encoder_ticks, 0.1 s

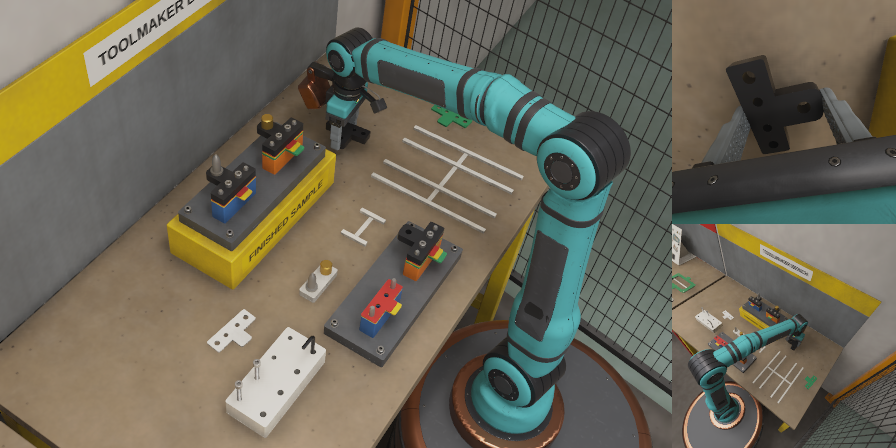R joints 23 1 106 0 73 -20, 610 -230 42, 0 0 -100, 5 100 0, 72. Camera 147 1043 1292, 22 -62 -76, -91 -41 7
2307,2058,3253,2048,2878,1822,72

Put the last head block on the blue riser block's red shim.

2310,2044,3250,2048,2895,1819,62
